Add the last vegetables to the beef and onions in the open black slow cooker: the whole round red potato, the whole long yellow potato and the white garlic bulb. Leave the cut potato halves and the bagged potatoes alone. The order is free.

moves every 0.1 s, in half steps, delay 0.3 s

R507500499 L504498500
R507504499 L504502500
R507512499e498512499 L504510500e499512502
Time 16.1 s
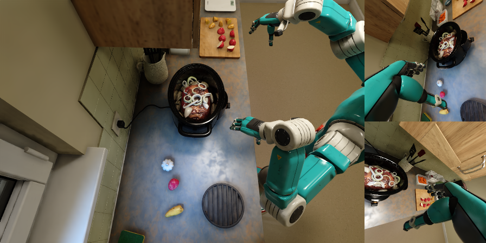C563 R561615380500600500434500575063t510492581i514569582m503570583r492570580l481569568e621605364 L544631305500600500566500425064t510508581i514431582m503430583r492430580l481431568e561636260

R507522499e497524497 L504520500e497524503
R507532499e498534495 L504530500e496534505
R507542499e499540502 L504540500e496544505
R507550499e503544512 L504548500e496552505
R507550499e501544512 L504548500e498552505
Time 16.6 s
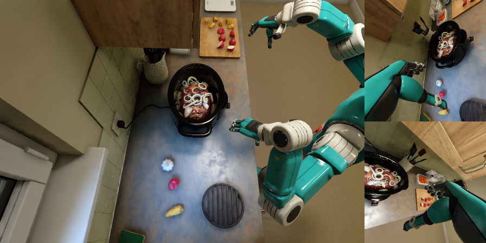C563 R561618380500600500434500575063t510492581i514569582m503570583r492570580l481569568e621608365 L544634306500600500566500425064t510508581i514431582m503430583r492430580l481431568e561639260

R507544499e498542504 L504542500e498546504
R507540499e498542499 L504538500e497542503
R507542499e498542499 L504538500e496542505
R507544499e496544498 L503542499e497544503
R506544501e496546498 L503542499e498546504
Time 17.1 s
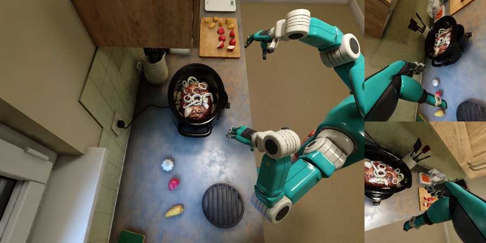C563 R561631380500600500434500575063t510492581i514569582m503570583r492570580l481569568e622618367 L544647306500600500566500425064t510508581i514431582m503430583r492430580l481431568e560652261

R506544501e496546500 L504542500e496546505
R507544499e497546503 L504542500e496546505
R507544499e497544501 L504544500e498548504
R505544498e496544500 L504544500e498546504
R505540498e495542498 L504538500e497542503
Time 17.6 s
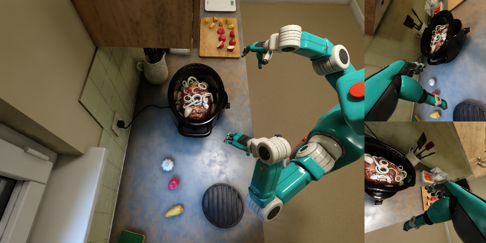C563 R561642381500600500434500575063t510492581i514569582m503570583r492570580l481569568e622630368 L544658306500600500566500425064t510508581i514431582m503430583r492430580l481431568e559664262

R506542501e496544500 L504540500e496544505
R506546501e497546503 L504544500e497548503
R505546498e497546503 L504544500e499546502
R505542498e496542500 L505540498e500542500
R505540498e496542500 L503538497e500540500
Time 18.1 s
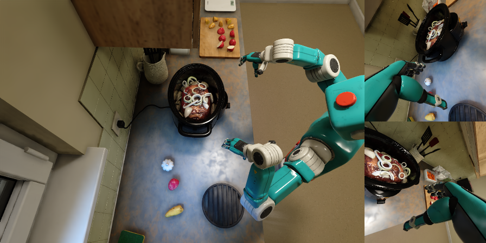C563 R561654381500600500434500575063t510492581i514569582m503570583r492570580l481569568e622641370 L544670306500600500566500425064t510508581i514431582m503430583r492430580l481431568e559677263

R507538499e496542500 L503538499e500538500
R507536499e495540498 L504536500e501536498
R507528499e493538490 L504528500e501528498
R505518498e493526490 L504518500e501518498
R505508498e495512496
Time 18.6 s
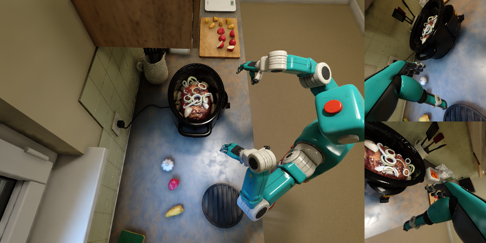C563 R561665380500600500434500575063t510492581i514569582m503570583r492570580l481569568e622652371 L544681306500600500566500425064t510508581i514431582m503430583r492430580l481431568e558688263

Re496504498
hold
hold
L480508491503498503500
L453518482507496505500
L432526472509492509500e507540499
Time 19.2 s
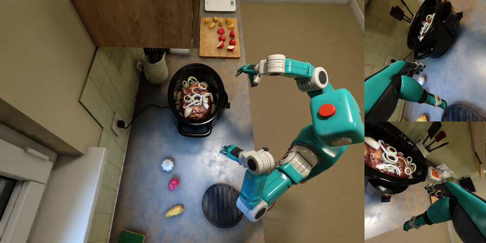C563 R561668380500600500434500575063t510492581i514569582m503570583r492570580l481569568e622657370 L544684306500600500566500425064t510508581i514431582m503430583r492430580l481431568e559692263

L420532464510490511500e515540491
L415538456513488515500e515542496
L414540451514486517500
L414544453512486516500
L412546457511488516500
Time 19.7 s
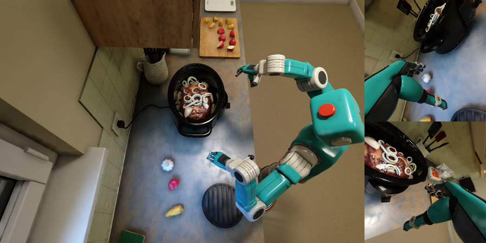C563 R561668380500600500434500575063t510492581i514569582m503570583r492570580l481569568e622657370 L530690300495600506570508429064t510508581i514431582m503430583r492430580l481431568e560700263

L411546465510490513500
L415544473507494510500
L427542481
L440540487500498504500
L459538493
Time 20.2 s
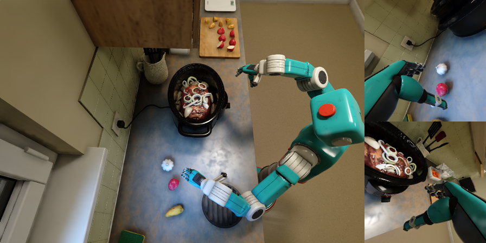C563 R561668380500600500434500575063t510492581i514569582m503570583r492570580l481569568e622657370 L508700290482597516575524438064t510508581i514431582m503430583r492430580l481431568e562708264

L477534497
L494520499
hold
hold
hold
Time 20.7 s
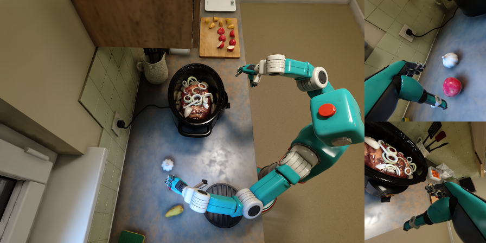C563 R561668380500600500434500575063t510492581i514569582m503570583r492570580l481569568e622657371 L490713286478596517575528440064t510508581i514431582m503430583r492430580l481431568e559704266

hold
hold
L509498500
L511496500
hold
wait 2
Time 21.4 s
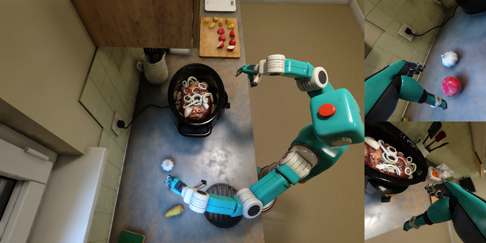C563 R561668380500600500434500575063t510492581i514569582m503570583r492570580l481569568e622657370 L490714286478596517575528440064t510508581i514431582m503430583r492430580l481431568e559705266

L498520504
L492544508
L491554511
L492554512
L493548510
L495542507
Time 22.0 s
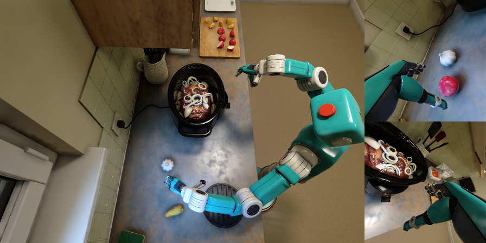C563 R561668380500600500434500575063t510492581i514569582m503570583r492570580l481569568e622657370 L489718287478596517575528440064t510508581i514431582m503430583r492430580l481431568e559706267

L498534505
L499526506
L503514503
hold
hold
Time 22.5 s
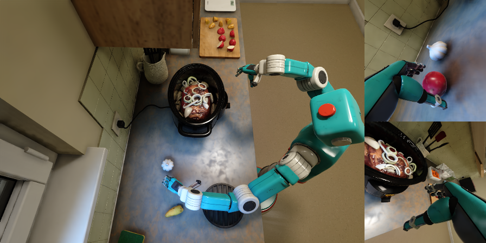C563 R561668380500600500434500575063t510492581i514569582m503570583r492570580l481569568e622657371 L486731289478596517575528440064t510508581i514431582m503430583r492430580l481431568e558710270

L506496501
Lt500495501i500504501m500505500r500505500l500504502
Li500505501
Lt500494500i500506500m500505500r500505500
Lt500495500i500504500m500505500r500505500
Lt500496500i500504500m500505500r500505500l500504502
Lt500495500i500505500m500505500r500505500l500512503
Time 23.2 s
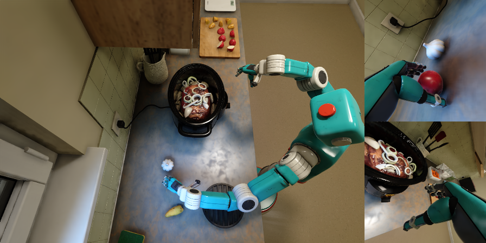C563 R561668380500600500434500575063t510492581i514569582m503570583r492570580l481569568e622657371 L486733290478596517575528440060t510504582i514434583m503434583r492434580l481434569e558710271

Lt500495500m500505500r500505500l500510502
Lt500495500i500504500m500505500r500505500l501504501
Lt500495500i500504500m500505500r500505500l500504500
Lt500495500i500504500m500505500r500505500l500504500
Lt500496500i500504500m500505500r500505500l500504500
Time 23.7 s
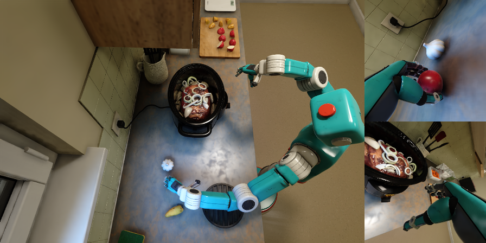C563 R561668380500600500434500575063t510492581i514569582m503570583r492570580l481569568e622657370 L486733290478596517575528440045t510496582i514442583m503442583r492442580l481446572e558710271

Lt500501500i500505500m500505500r500505500l500503500
Lt500496500i500502500m500501500r500504500l500501500
Lt500486498i500505499m500502499
Lt501476495i500508499m500503499
Lt502475494i500512498m500506498
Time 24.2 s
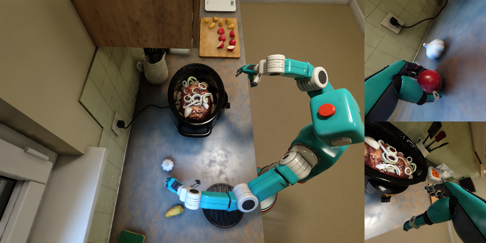C563 R561668380500600500434500575063t510492581i514569582m503570583r492570580l481569568e622657371 L486733290478596517575528440037t510494582i514446583m503447583r492449580l482449572e558710271

Lt502476494i499515498m500509498r500504499l500501500
L506496501m500510498l500502500
L509482504
L512464512
L519444526500504500500
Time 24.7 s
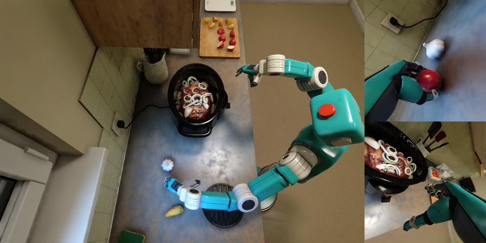C563 R561668380500600500434500575063t510492581i514569582m503570583r492570580l481569568e622657371 L486733290478596517575528440034t510491582i514446583m502447583r492451580l482450572e558710271

L525432537498510499500
L527424547499516497500
L528422554501518498500t500475493m501508498
L527428552500520500500
L526442544498518499500
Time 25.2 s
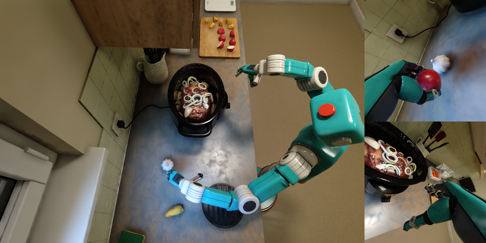C563 R561668380500600500434500575063t510492581i514569582m503570583r492570580l481569568e622657371 L489720296479596517572527436034t511491582i513447583m502448583r492452580l481452572e558708270

L517464525
L510486507500504500500
hold
hold
hold
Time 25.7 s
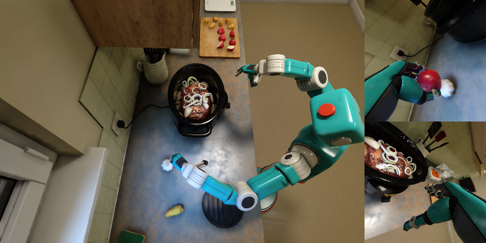C563 R561668380500600500434500575063t510492581i514569582m503570583r492570580l481569568e622657371 L493706307483597519564525427034t511491582i513447583m502448583r492452580l481452572e554700272

Lt499476493
L506500501
hold
L507500499
hold
hold
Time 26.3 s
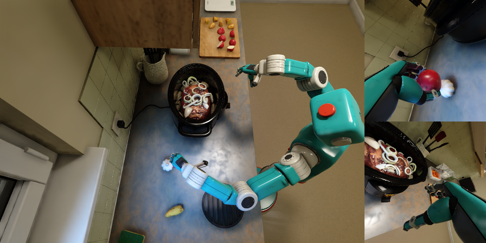C563 R561668380500600500434500575063t510492581i514569582m503570583r492570580l481569568e622657371 L493706307483597519563526427034t510491582i514447583m502448583r492452580l481452572e554700272

hold
L514478517500508500500
L524454539498516499500
L531438558498522499500
L536432566498528499500
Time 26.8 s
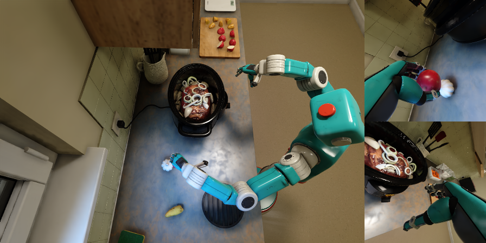C563 R561668380500600500434500575063t510492581i514569582m503570583r492570580l481569568e622657371 L493706307483597519563525426034t509491582i514447583m502448583r491451580l481452572e554700272

L540430572498530499500t502475493i500513497
L541432575498530499500
L544440579498532499500
L549450583498532499500
L551468586498530499500
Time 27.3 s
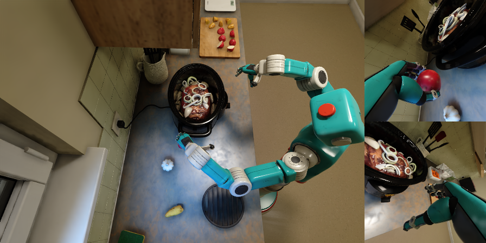C563 R561668381500600500434500575063t510492581i514569582m503570583r492570580l481569568e622657371 L501690324489597520544523413034t509491582i514447583m502448583r491451580l481452572e549694283

L554484590498530499500
L557504589498530499500
L558518587498528499500
L555526583498526499500
L555532579497524501500
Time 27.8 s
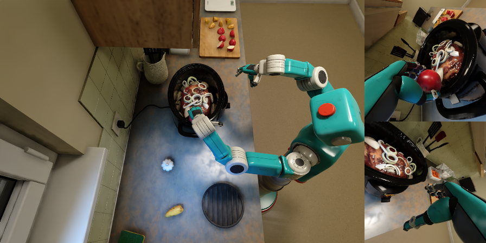C563 R561668380500600500434500575063t510492581i514569582m503570583r492570580l481569568e622657370 L513681347496598520518520404034t509491582i514447583m502448583r491451580l481452572e548686301

L550536570497520501500
L545538561498518499500
L537540549500516500500
L529544537500512500500
L522544525t503475493i499513498
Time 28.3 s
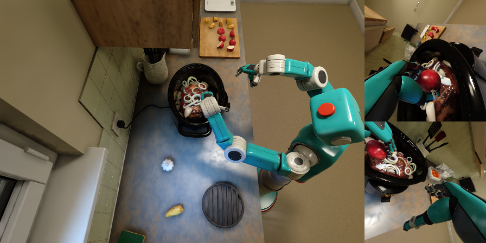C563 R561668380500600500434500575063t510492581i514569582m503570583r492570580l481569568e622657370 L526689369500598517496517402034t509491582i514447583m502448583r491451580l481452572e550690313

L517542516500502500500
L511532509
L507522503
L507512499
hold
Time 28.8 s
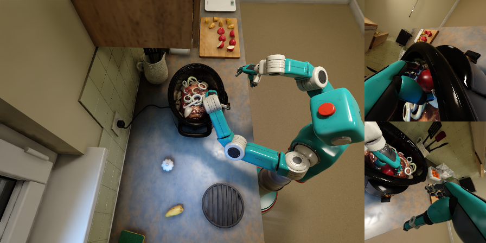C563 R561668380500600500434500575063t510492581i514569582m503570583r492570580l481569568e622657370 L532701377502599517489517402034t511491582i514447583m502448583r491452580l481452572e552697317

L505500498
hold
hold
hold
hold
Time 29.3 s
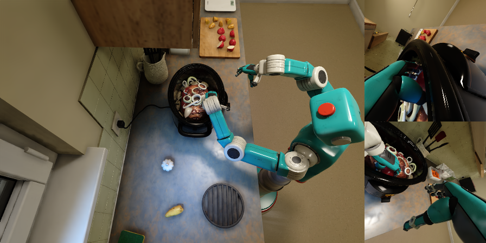C563 R561668380500600500434500575063t510492581i514569582m503570583r492570580l481569568e622657370 L532703377502599517489517402034t510491582i514447583m502447583r491451580l481452572e552699317

hold
Lt501476494m501509498r501503500
hold
hold
hold
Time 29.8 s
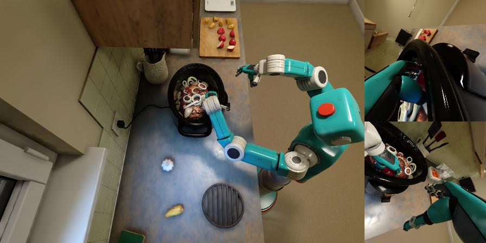C563 R561668380500600500434500575063t510492581i514569582m503570583r492570580l481569568e622657370 L532703377502599517489517402034t510491582i514447583m502447583r491451580l481452572e552699317

hold
hold
hold
hold
hold
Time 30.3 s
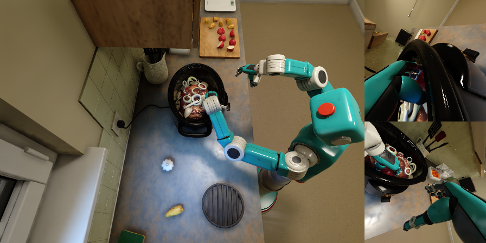C563 R561668380500600500434500575063t510492581i514569582m503570583r492570580l481569568e622657370 L532703377502599517489517402034t510491582i514447583m502447583r492451581l481452572e552699317

hold
hold
hold
hold
hold
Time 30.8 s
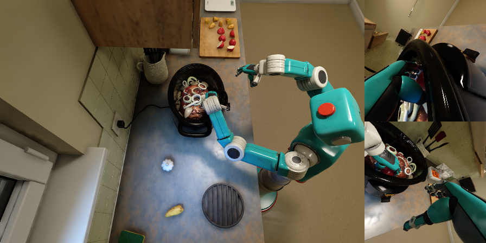C563 R561668380500600500434500575063t510492581i514569582m503570583r492570580l481569568e622657370 L532703377502599517489517402034t510491582i514447583m502447583r492451581l481452572e552699317

hold
hold
hold
hold
L504504500t501486498i499508499m501505499r500502500
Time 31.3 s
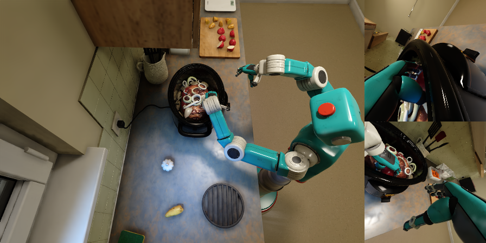C563 R561668380500600500434500575063t510492581i514569582m503570583r492570580l481569568e622657370 L532703377502599517489517402034t510491582i514447583m502447583r492451581l481452572e552699317

L504506500t500499500i500501500m500501500r500501500
Lt500502500i500498500m500498500r500498500l500498500
L505500498t500504500i500496500m500496500r500496500l500495500
L503484497t500510500i500491500m500491500r500488500l500490500
L504462495i500491500r500488500l500489499
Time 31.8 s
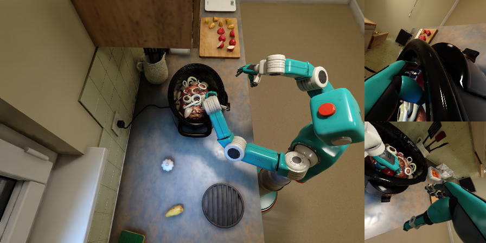C563 R561668380500600500434500575063t510492581i514569582m503570583r492570580l481569568e622657370 L532703377502599517489517402036t510492582i514446583m502447583r492451581l481452572e553699317

L506442492t500505500i500497500m500496500r500492499
L505430489t501500500l500496498
L504426491t500498500
L503432493
L505458493t500499500l500498499
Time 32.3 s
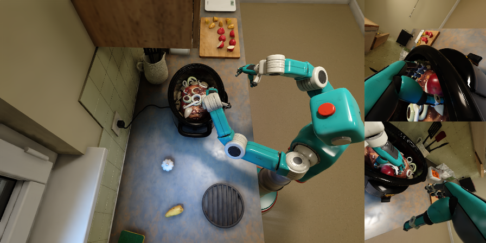C563 R561668380500600500434500575063t510492581i514569582m503570583r492570580l481569568e622657370 L532695376502599517489517402054t510502582i514437583m502438583r492438580l481439572e552695318

L506484496
hold
hold
hold
hold
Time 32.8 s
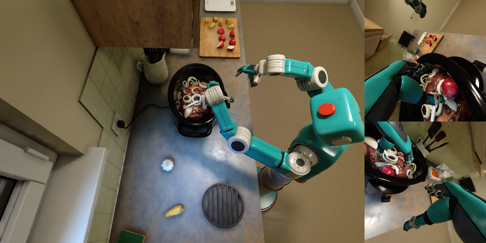C563 R561668380500600500434500575063t510492581i514569582m503570583r492570580l481569568e622657370 L532683375502599517489517402052t510500582i514439583m502438583r492438580l482440572e553684320

L505500498
hold
hold
hold
hold
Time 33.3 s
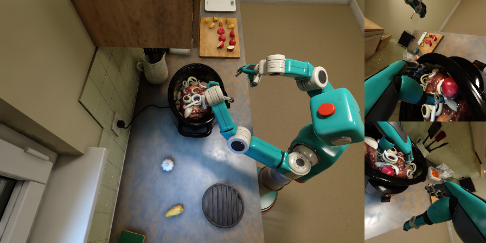C563 R561668380500600500434500575063t510492581i514569582m503570583r492570580l481569568e622657370 L532683375502599517489517402052t510500582i514439583m502438583r492438580l482440572e553684320

hold
hold
hold
hold
hold
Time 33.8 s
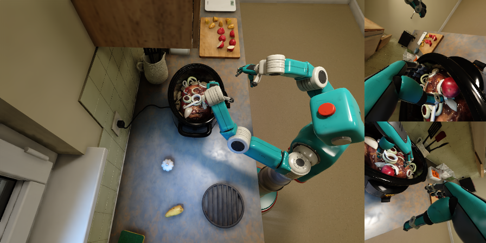C563 R561668380500600500434500575063t510492581i514569582m503570583r492570580l481569568e622657370 L532683375502599517489517402052t510500582i514439583m502438583r492438580l482440572e553684320

hold
hold
L494498473500496504500t500505500i500495500m500495500r500495500l499493497
L482494446499490508500t500508499i500492499m500492500r500492500l500493497
L472492424498484510500
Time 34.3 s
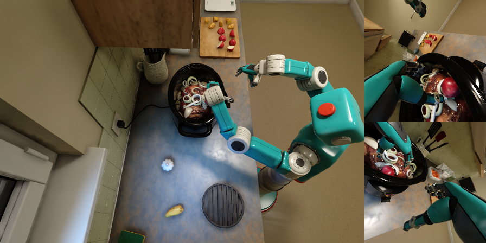C563 R561668380500600500434500575063t510492581i514569582m503570583r492570580l481569568e622657370 L532683375502599517489517402052t510500582i514439583m502438583r492438580l482440572e553684320

L467492411496480514500l500495498
L466494404495476517500
L465498401491474520500
L463502401491472520500
L462506402489472519500
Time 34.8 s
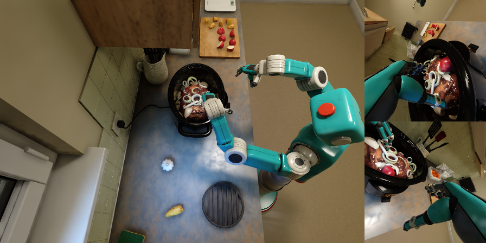C563 R561668380500600500434500575063t510492581i514569582m503570583r492570580l481569568e622657370 L525682361493599515498515401064t510507581i514431582m502431583r491430580l482433569e549687310

L464512403488470521500
L468520405487470520500
L470530406487472518500
L471536406488474517500e523508414
L475536413487476514500e532496413
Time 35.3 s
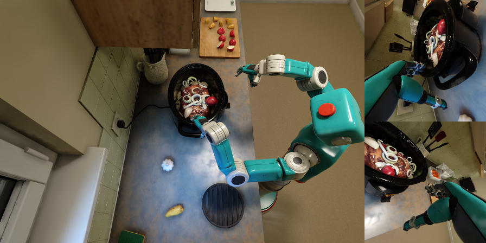C563 R561668380500600500434500575063t510492581i514569582m503570583r492570580l481569568e622657370 L513684331470595500524508403064t510508581i514431582m502431583r491430580l482433568e548691291

L480532421488480512500e542466411
L483532425488484512500e559424410
L484538417488484512500e567410427
L486542404491486509500
L486546398498492505500
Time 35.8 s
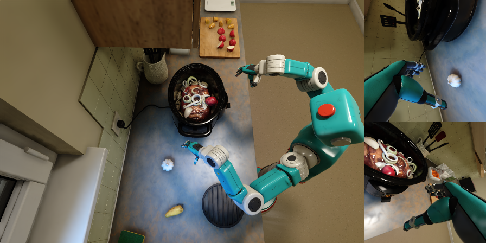C563 R561668380500600500434500575063t510492581i514569582m503570583r492570580l481569568e622657370 L505693308459590482544502410064t510508581i514431582m502431583r491430580l482433568e555690267

L486548402
L487548407500498500500
L489546416
L492542429
L495538443
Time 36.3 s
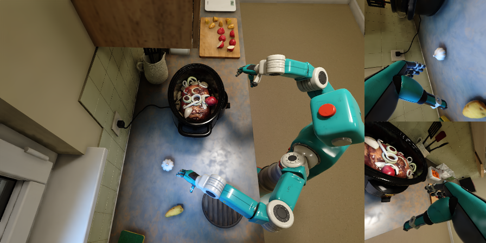C563 R561668380500600500434500575063t510492581i514569582m503570583r492570580l481569568e622657370 L500706283457586475551500414064t510508581i514431582m502431583r491430580l482433568e570676254

L496534459
L498526475
hold
L503502499
hold
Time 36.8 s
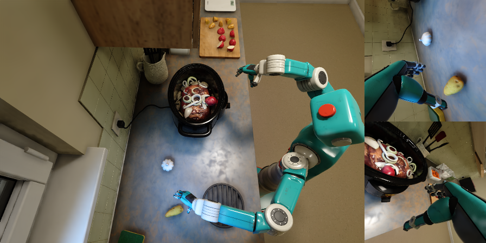C563 R561668380500600500434500575063t510492581i514569582m503570583r492570580l481569568e622657370 L497716267457587475551500414064t510508581i514431582m502431583r491430580l482433568e572680251

hold
hold
hold
L504496502
hold
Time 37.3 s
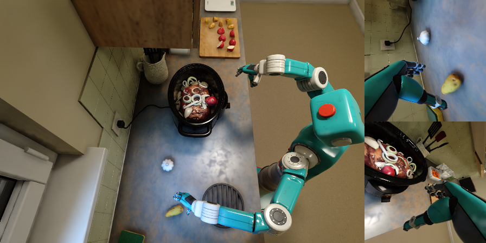C563 R561668380500600500434500575063t510492581i514569582m503570583r492570580l481569568e622657370 L497718266457587474551500414064t510508581i514431582m502431583r491430580l482433568e572681251

hold
hold
hold
hold
L500502500t500499501i500501501m500501500r500501500l500501500
